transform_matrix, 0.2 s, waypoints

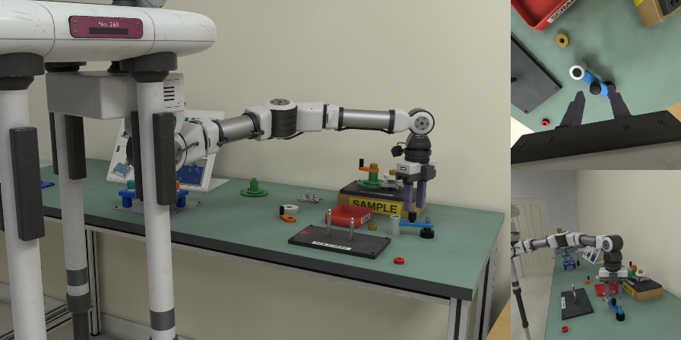R 828 -336 86, 0 0 -100, 98 -18 0, 41. Base. Camera -543 -990 500, 73 65 -21, 67 -75 1
matrix: 0.181 0.983 -0.003 0.828 0.983 -0.181 0.001 -0.336 0.001 -0.003 -1.000 0.086; gripper: 0.041
base: 0.000 0.000 0.000

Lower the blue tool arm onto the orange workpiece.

matrix: 0.181 0.984 -0.001 0.828 0.984 -0.181 0.000 -0.335 0.000 -0.002 -1.000 0.080
